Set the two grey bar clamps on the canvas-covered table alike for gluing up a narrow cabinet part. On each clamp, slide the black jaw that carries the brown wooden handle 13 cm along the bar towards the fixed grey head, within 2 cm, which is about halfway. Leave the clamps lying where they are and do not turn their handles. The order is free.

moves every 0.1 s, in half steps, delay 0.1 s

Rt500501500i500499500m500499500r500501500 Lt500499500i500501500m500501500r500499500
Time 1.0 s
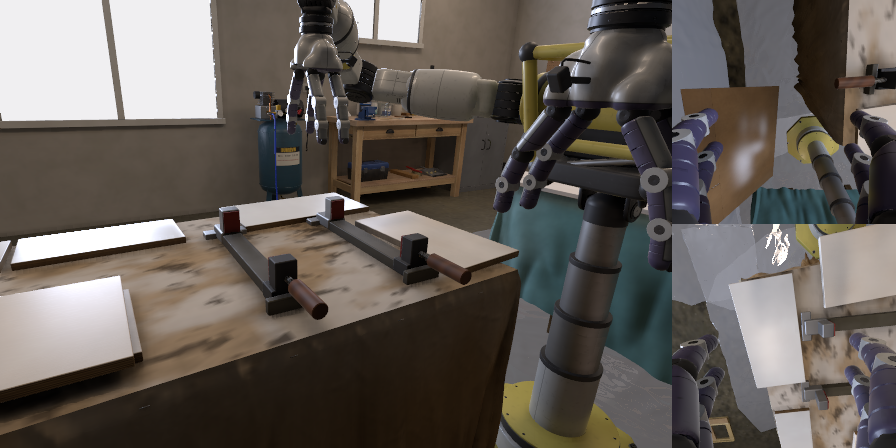C518 R487529533500600500542500409201t529383735i529616735m471616735r471384735e521496634 L587542386500600500459500591202t529617735i529383734m471383734r471617734e674506323

R507504487500490500500t500512500i500488500m500488500r500512500e499492496 L485502503502490500500t500488500i500512500m500512500r500488500e502484502
R519510467500476500500e498480487 L462504509505476503500i500512500m500512500r500488500e500460502
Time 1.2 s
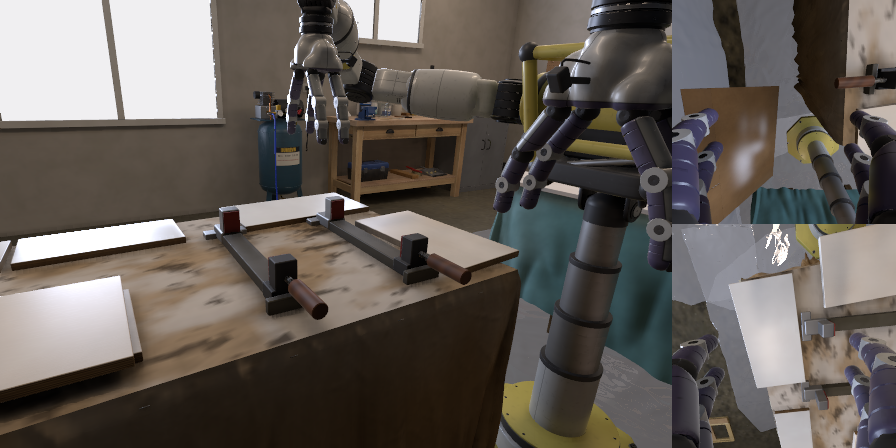C518 R487529533500600500544500410200t529387735i529613735m471613735r471387735e520495634 L586542386500600501456499590201t529613735i529387735m471387735r471613735e674505323

R529516447502466502500t500510499i500489499m500489499r500511499e500462482 L438508514507468504500t500490500i500511500m500511500r500489500e493442507
R538522434502464502500t500506499i500490499m500490499r500510499e501446476 L421510517509466504500t500494500i500511500m500511500r500489500e481440514
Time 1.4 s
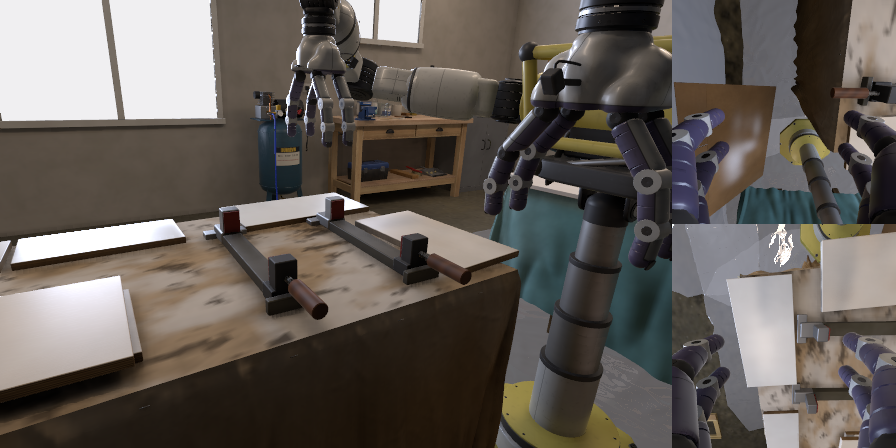C518 R490531527500600500555501417182t529396735i529604735m471604735r471396735e520491631 L580543388499600503445497584183t529605735i529396735m471396735r471604735e673498324

R541522427500464502500t500505500i500489500m500489500r500511500e504436472 L411510519509466506500t500495500i500511500m500511500r500489500e467462520
R542522423498464502500t500506500i500488500m500488500r500512500e501450465 L408510520509464508500t500494500i500511500m500511500r500489500
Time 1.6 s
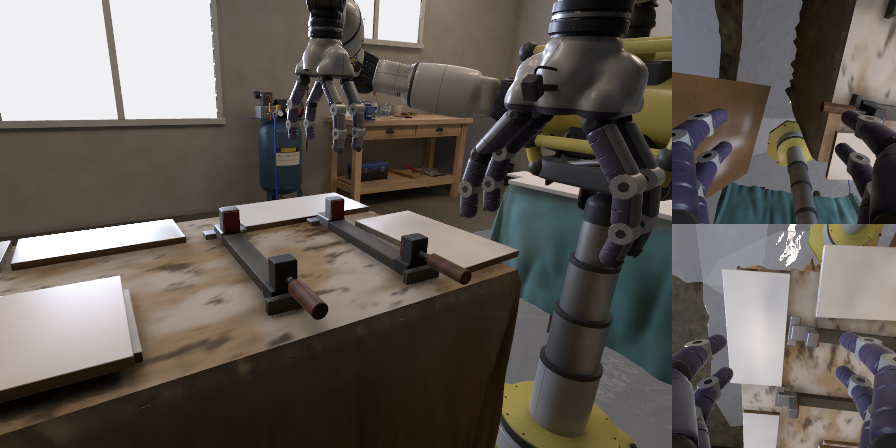C518 R495534519499600502567502425171t529399734i529597734m471597734r471403734e520484627 L570544390499600506435495576172t529601735i529403735m471403735r471597735e668493327

R542522425496464501500t500508500i500488500m500488500r500513500e494482458 L408512522508464510500t500493500i500511500m500511500r500489500
R544522425496464501500t500508500i500488500m500488500r500512500e491498453 L408512522508466510500t500492500i500511500m500511500r500489500
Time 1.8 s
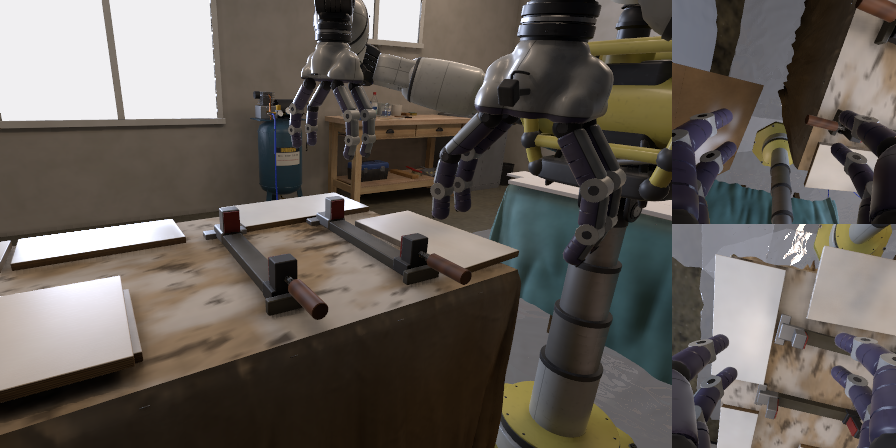C518 R499536511498600502576502435159t529404734i529589734m471589734r471411734e520481622 L560545392497600508425492565162t529596735i529409735m471409735r471591735e662493330

R544524425498466502500t500508500i500488500m500488500r500512500e490504447 L410514523508466510500t500492500i500511500m500511500r500489500
R544524423498466502500t500508500i500488500m500488500r500512500 L408512520508464512500t500492500i500511500m500511500r500489500
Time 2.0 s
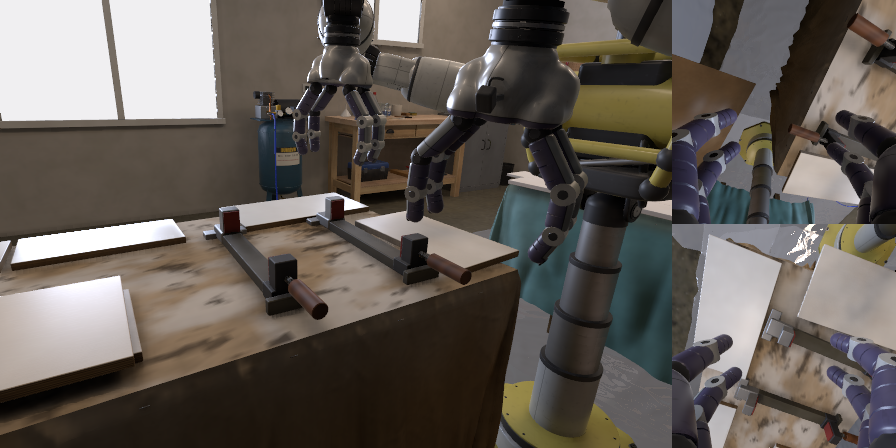C518 R504539503497600502584503446147t529409734i529582734m471582734r471418734e519481615 L550546395494599511417489555149t529591735i529417735m471417735r471583735e656494333

R542524423498464502500t500509500i500488500m500488500r500512500 L408512520508466512500t500491500i500512500m500512500r500488500
R542526425496464501500t500510500i500488500m500488500r500512500 L410512523508466510500t500491500i500512500m500512500r500488500
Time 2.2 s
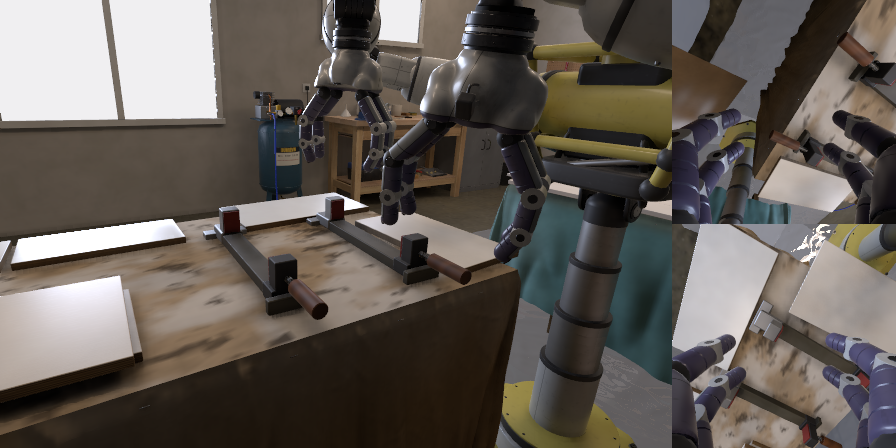C518 R508541494497600501591504459134t529415734i529574734m471574734r471426734e517482608 L540548397491599513411486543137t529586735i529423735m471423735r471577735e651495337

R542524425496466501500t500510500i500489500m500489500r500510500 L410514523506466509500t500491500i500512500m500512500r500488500
R542524425498466502500t500510500i500495500m500495500r500505500 L410514523506464509500t500491500i500505500m500505500r500495500
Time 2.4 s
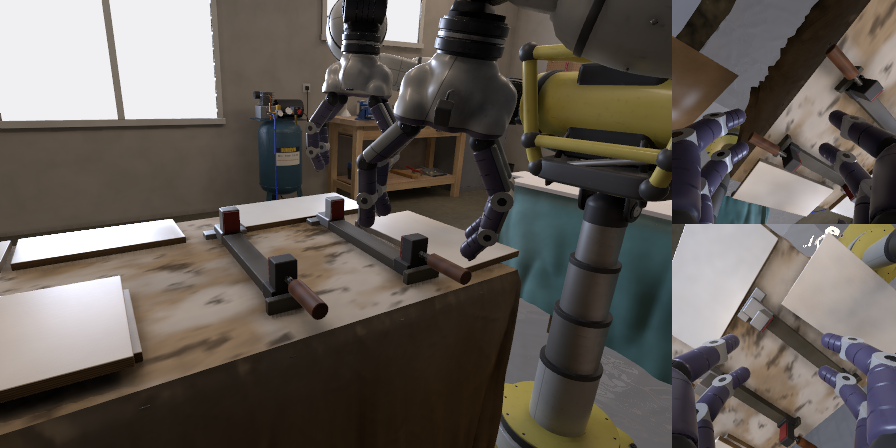C518 R513544486496600501596504471120t529422734i529567734m471567734r471433734e517483601 L530549399488598514406484530123t529580735i529431735m471431735r471569735e645496341

R542524425498464502500t500510500i500497500m500497500r500504500 L410512523506464511500t500490500i500505500m500505500r500495500
R544524425498464502500t500510500r500502500 L410512523506466511500t500490500i500503500m500503500r500497500
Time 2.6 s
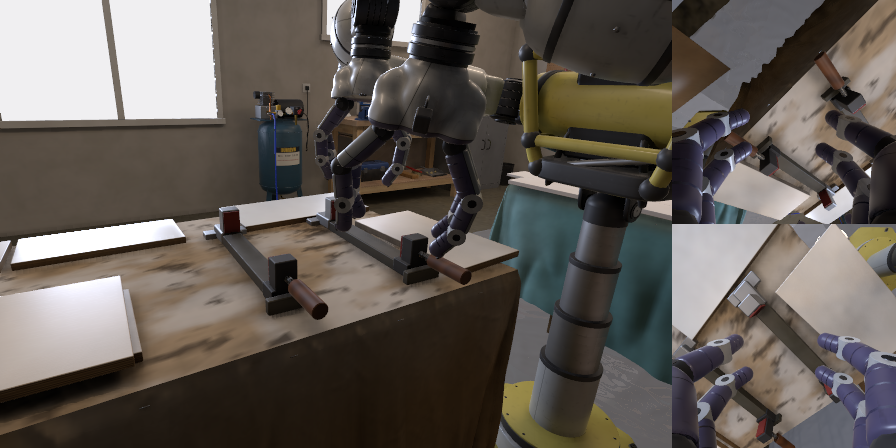C518 R517547478496600500599504485112t529428734i529565734m471565734r471435734e517484593 L520550402485598515403482517115t529574735i529433735m471433735r471567735e639496346

R544524425498466502500t500502500i500493500m500493500r500507500 L409512525506466509500t500490500
R544524423498464502500t500512499i500478497m500478497r500522497 L408514522506464509500i500513499m500513499r500487499
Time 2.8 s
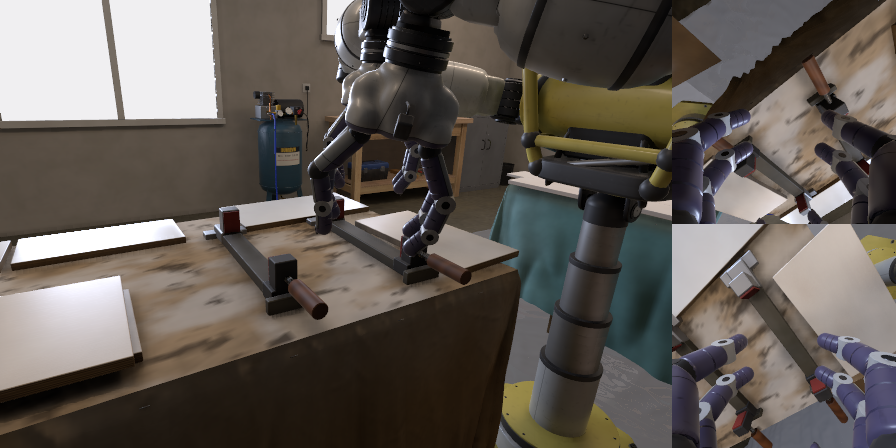C518 R522549469495600500600505498105t529433734i529564734m471564734r471437734e517485585 L510552404482597516402481504106t529567735i529435735m471435735r471565735e634497352

R542526425498464502500t500506500i500493500m500493500r500507500 L410514521506464511500i500501500m500501500r500499500
R542524423496464501500t500503501i500507501m500507501r500493501 L409512525506464511500t500490499i500513499m500513499r500487499
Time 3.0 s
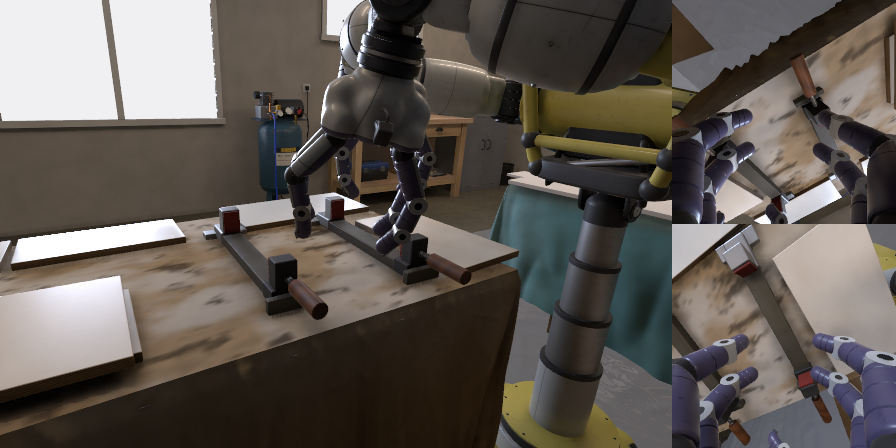C518 R527552461495600500599505512085t529439734i529550733m471550733r471450733e518487577 L501553406479596516403480490097t529564735i529442734m471442734r471558734e628497357

R542522425495464503500t500497501 L412512523506464511500t500500499i500494500m500494500r500506500
R538522432497466504500 L418512522506464511500t500502500
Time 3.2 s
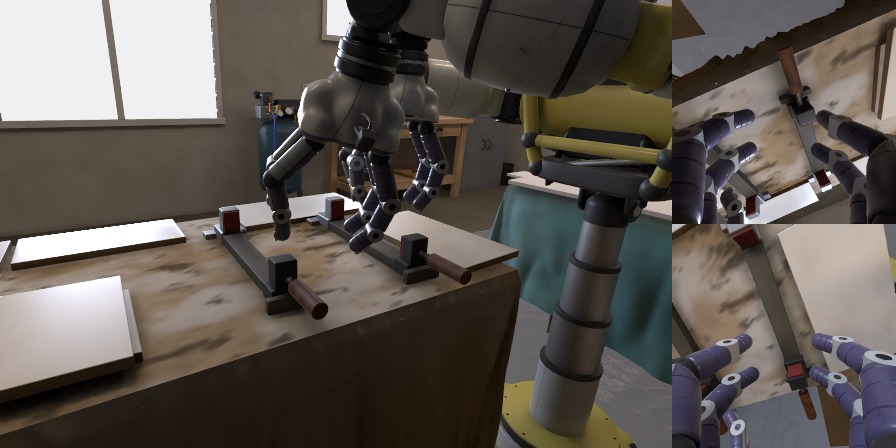C518 R531554453495600499596505526098t529437735i529561735m471561735r471439735e519488569 L491554409475596516405479477089t529559734i529445734m471445734r471556734e623498364

R535520440497464504500 L429510518506462511500
R526516452498464502500 L442508513504464509500
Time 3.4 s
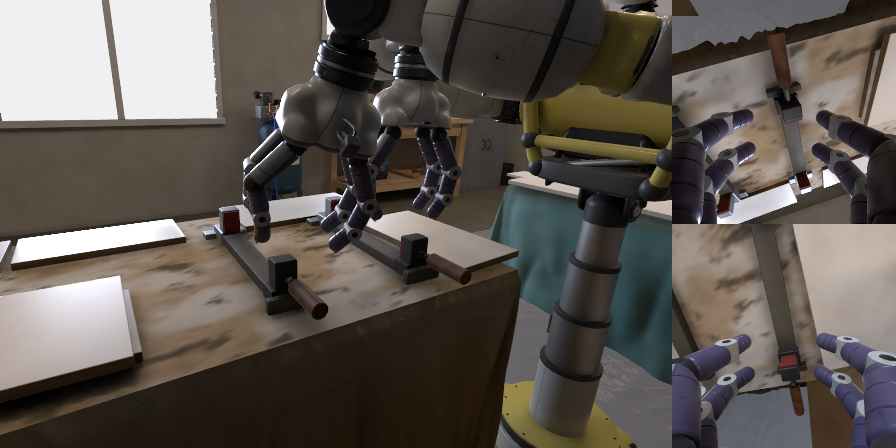C518 R535557446494600499592506539101t529437735i529564735m471564735r471437735e521489562 L483555411471595515410478463101t529563735i529437734m471437734r471563734e619498370

R516510471496474501500 L463506511504474509500
L482502507
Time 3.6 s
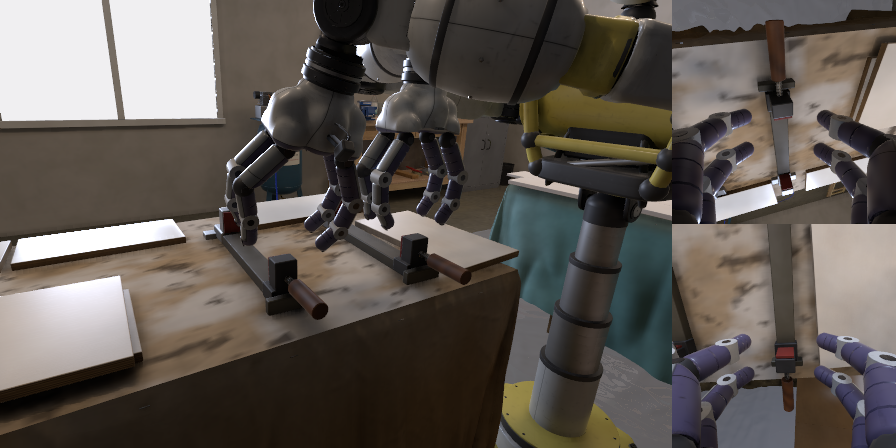C518 R537558443494600498587506549101t529437735i529564735m471564735r471436735e521490559 L478556412469594513414478453102t529564735i529437734m471437734r471564734e617498373

L496500499499496506500
hold
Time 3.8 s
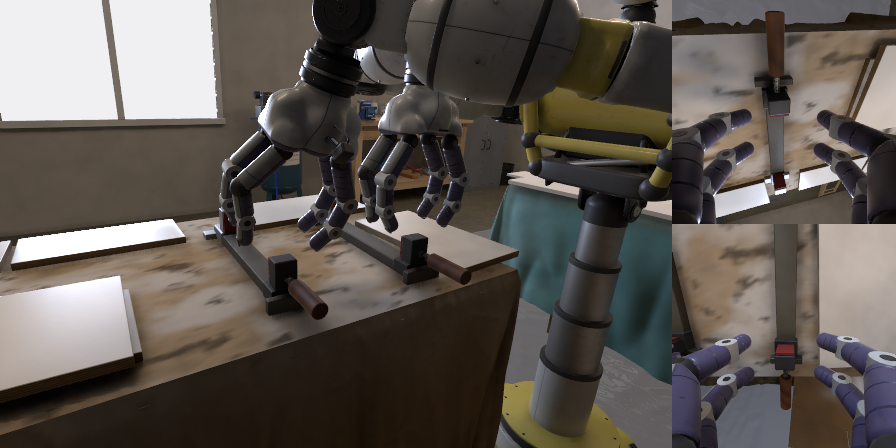C518 R537558442494600497587507550101t529437735i529564735m471564735r471436735e521490560 L478556412467594513416477452102t529564735i529437734m471437734r471564734e618498372

Rt500501500i500499500m500499500r500501500 Lt500499500i500501500m500501500r500499500
R500514500t500512500i500488500m500488500r500512500e499498504 L500516500t500488500i500512500m500512500r500488500
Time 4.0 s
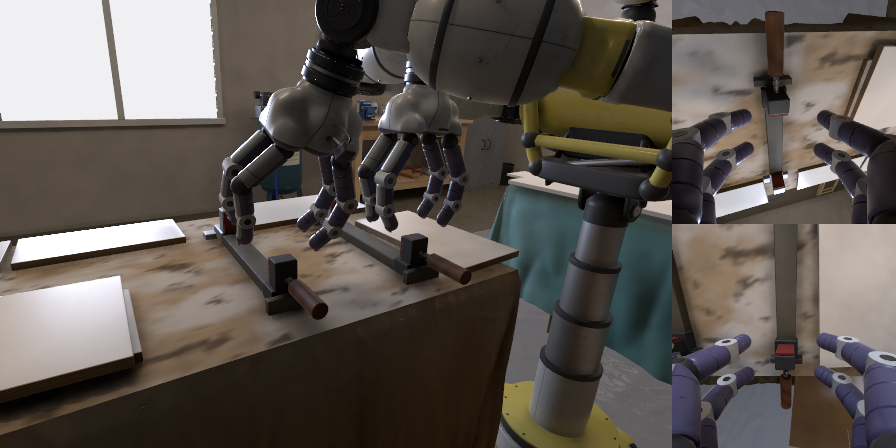C518 R537558443494600497587507549101t529437735i529564735m471564735r471436735e521490560 L478556412466593512416476452102t529564735i529437734m471437734r471564734e618498371

R500534500e497510504 L502536502
R498548500t500512500i500488500m500488500r500512500 L500550502t500488500i500512500m500512500r500488500
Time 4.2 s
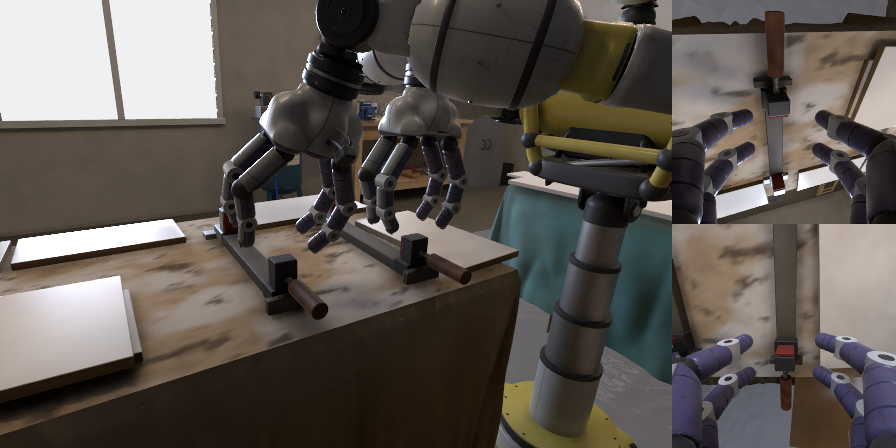C518 R537561442494600497587507549084t529446735i529555735m471555735r471445735e521491560 L478559412466593512416476452084t529554735i529445734m471445734r471555734e618500371

R498552502t500513500i500488500m500488500r500513500 L498552500t500488500i500512500m500512500r500488500
R500542502t500513500i500487500m500487500r500513500 L502542502t500488500i500512500m500512500r500488500
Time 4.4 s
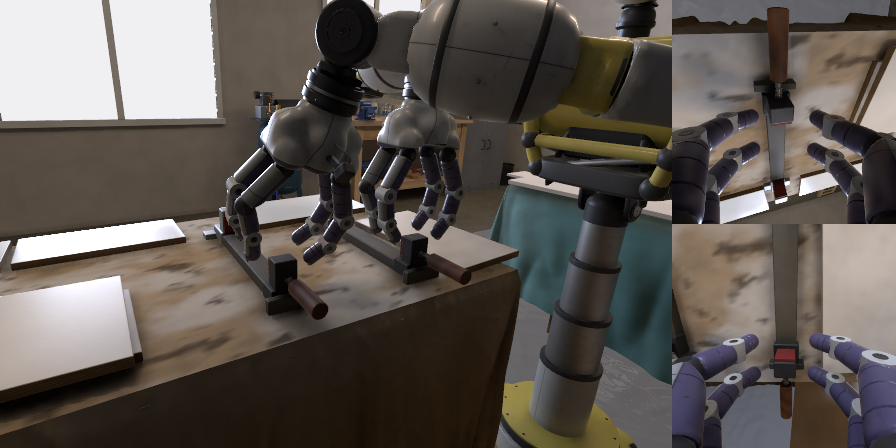C518 R537567443494600497587507549072t529452735i529550735m471550735r471451735e520494560 L477565412466593512416476452072t529548735i529451734m471451734r471549734e618503370

R502530500t500513500i500487500m500487500r500513500 L502530502t500487500i500512500m500512500r500488500
R500516500t500513500i500487500m500487500r500513500 L500514500t500487500i500512500m500512500r500488500
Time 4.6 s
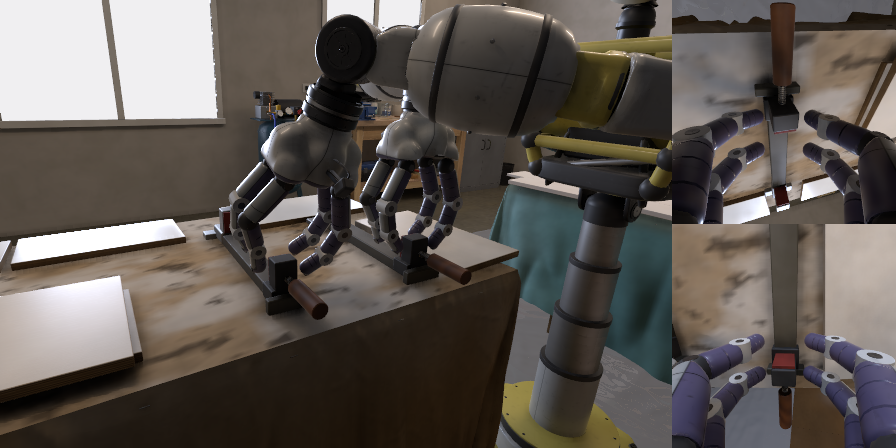C518 R537570443494600497587507549054t529461735i529541735m471541735r471460735e520496561 L478569413466593512416476452056t529540735i529459734m471459734r471541734e619505370

Rt500513500i500487500m500487500r500513500 L500506500t500487500i500511500m500511500r500488500
Rt500513500i500487500m500487500r500513500 Lt500487500i500512500m500512500r500488500
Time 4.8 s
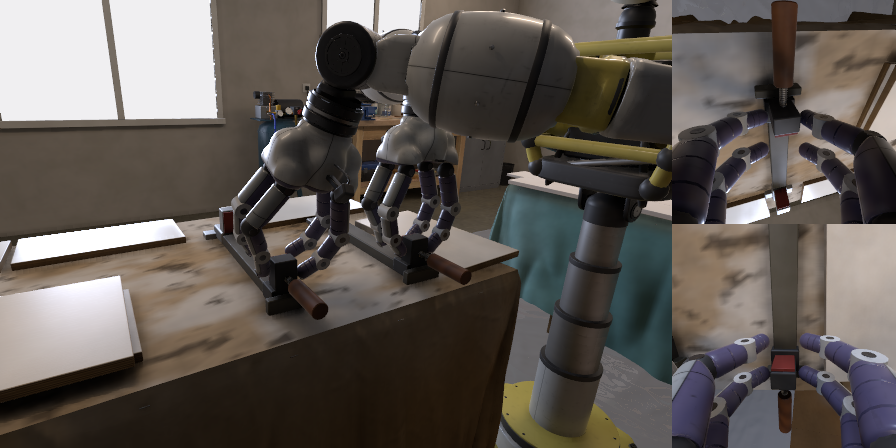C518 R537571443494600497587507549037t529470735i529533735m471533735r471467735e520496561 L478569412466593512416476452041t529532735i529466734m471466734r471534734e619506369

Rt500506499i500488499m500488499r500511499 Lt500500499i500512500m500512500r500488500
Rt500505500i500494500m500500499r500501499 Lt500492497i500509497m500507498r500493498
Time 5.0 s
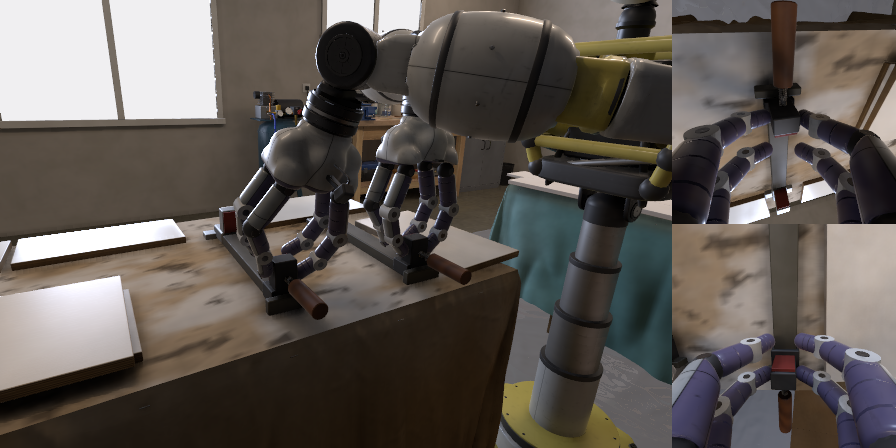C518 R537571443494600496587507549023t529477735i529525735m471531736r471469736e520496561 L478569412466593512416476452038t529531736i529468736m471473734r471527734e619505369

Rt500502499i500498499m500494498r500507498 L500502500t500480492i500525490m500519491r500480491
Rt500510496i500488495m500481493r500519493 Lt500468487i500538482m500532484r500468484
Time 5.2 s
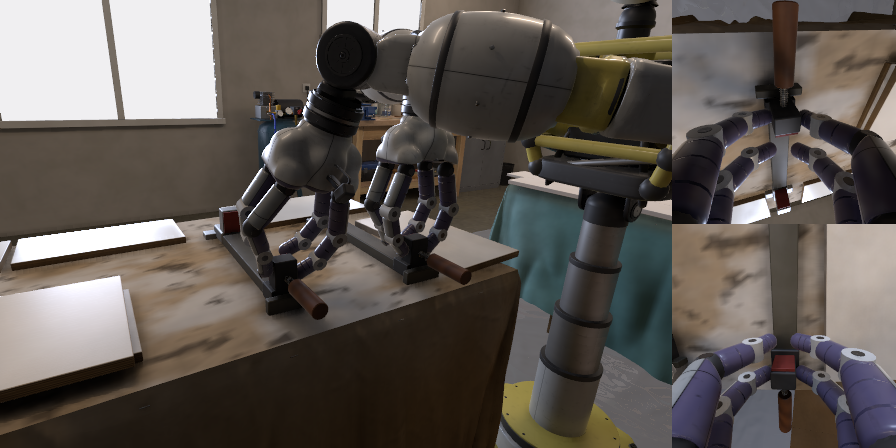C518 R537571443494600496587507549019t529478735i529523735m471531736r471469736e520496561 L478570412466593512416476452036t529531735i529469735m471480732r471520732e619506369

Rt500518492i500475488m500467487r500533487 Lt500467485i500542480m500531484r500469484
Rt500524489i500466484m500457481r500543481 Lt500465486i500545480m500522490r500478490
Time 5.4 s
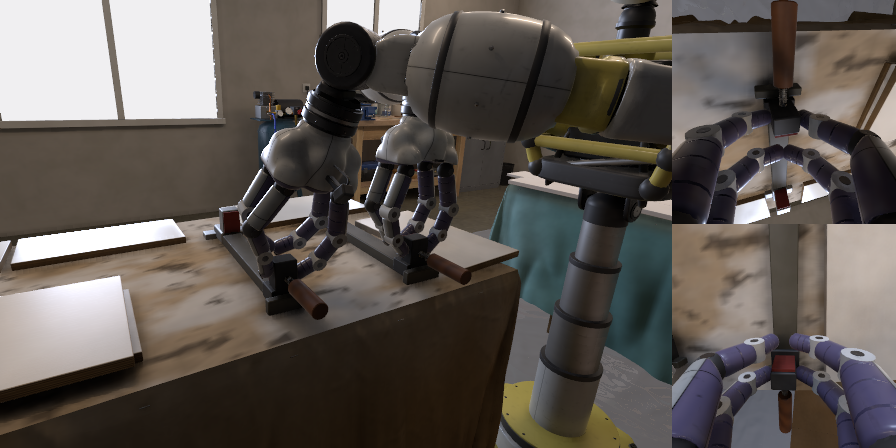C518 R537571443494600497587507549000t529487731i529512730m471530735r471470735e520496561 L478570412466593513416476452035t529529735i529469734m471490727r471510727e618506370

Rt500517492i500476488m500457481r500543481
Rt500509496i500487494m500465486r500535486 Lt500466486
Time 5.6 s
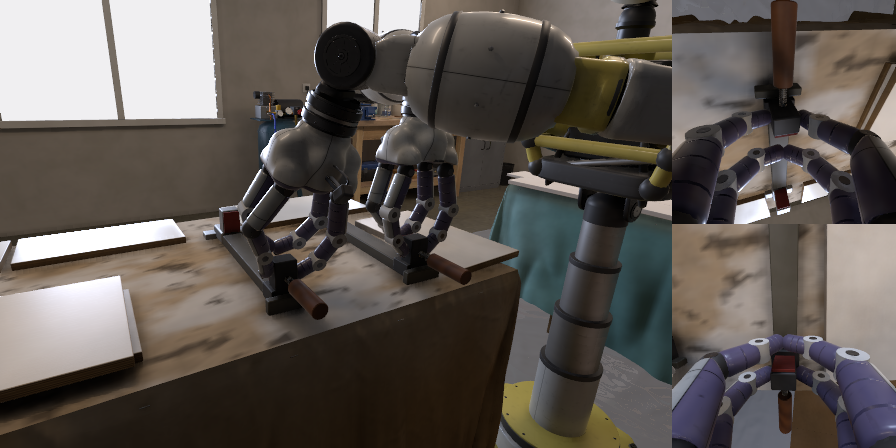C518 R537571443494600497587507549000t529489730i529509729m471530735r471471735e520496561 L478570412466593513416476452034t529529735i529469734m471490727r471509727e618506370

Rt500503499i500495498m500473490r500527490
Rt500497501i500503501m500481494r500519494
R499500504t500491503i500511504m500489497r500511497 L499500504
R496502507t500490503i500514505m500493498r500507498 L496502507
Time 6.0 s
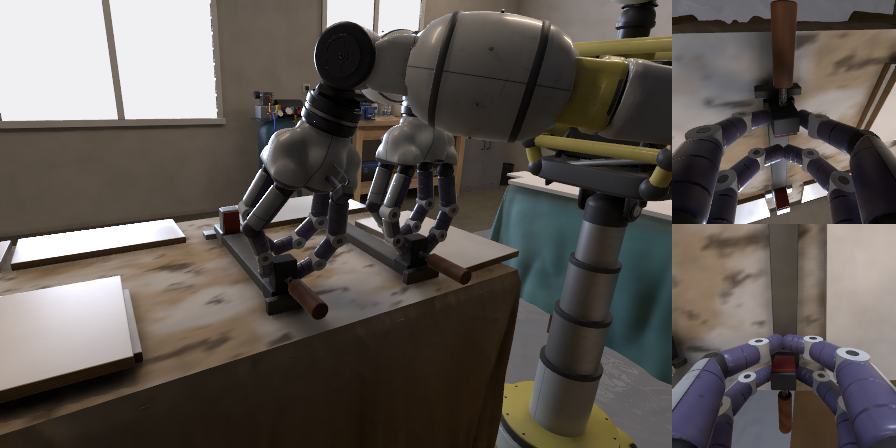C518 R537571443494600497587507549000t529487731i529511729m471530735r471470735e520496561 L478570412466593513416476452034t530529735i529469734m471490727r471509727e618506370

R487504522t500496501i500506502m500487496r500513496 L489504522
R478504540t500509496i500488495m500475491r500526491 L478504540
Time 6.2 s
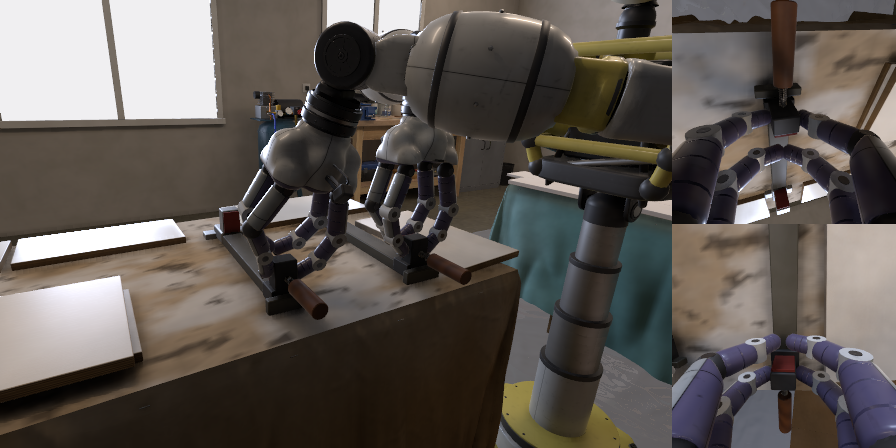C518 R537571443494600496587507549015t529480733i529521733m471530735r471469736e519496563 L477570413467593513416476452034t530529735i529469734m471490727r471509727e618505371

R468504557t500521491i500470486m500461483r500540483 L468504559
R463502564t500523489i500467483m500454478r500548478 L464504568
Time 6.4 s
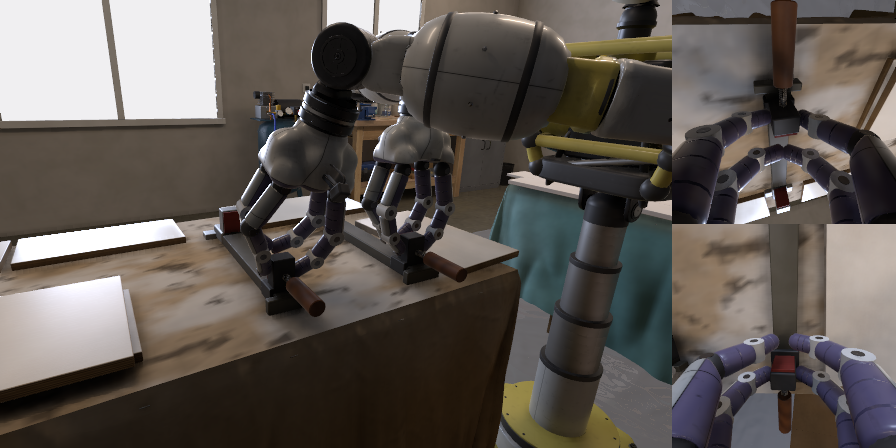C518 R534571448494600496587507549001t529486730i529513730m471529735r471470736e518497569 L475570417467593513416477452034t530529735i529469734m471490727r471509727e614505377

R460502567t500516492i500476488m500455479r500547478 L461504570
R459502569t500510495i500485492m500462484r500539483 L461504572
